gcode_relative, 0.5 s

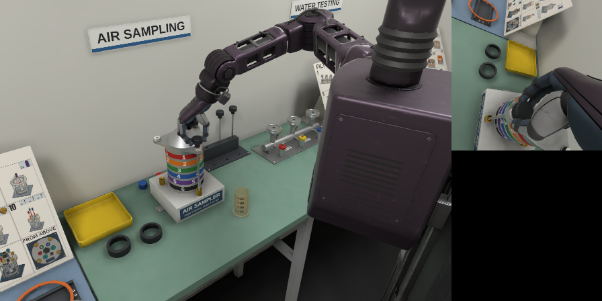R 466 -166 1028, -15 -10 -98, 82 55 -18, 22, tips 13 23 104, 20 57 105, 4 57 104, -8 34 48, -18 34 44. Base. Camera 47 477 1487, 39 -75 -54, -88 -47 1

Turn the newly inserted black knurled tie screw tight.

G91 G1 X0.7 Y-1.0 Z0.1 A0.2 B-0.3 C-21.1 S27.8
M100 (thumb) -1.3 -20.5 6.0
M100 (index) 1.1 10.5 2.0
M100 (middle) -0.8 10.4 3.0
M100 (ring) 1.3 -0.7 0.7
M100 (little) -0.3 -1.1 0.2
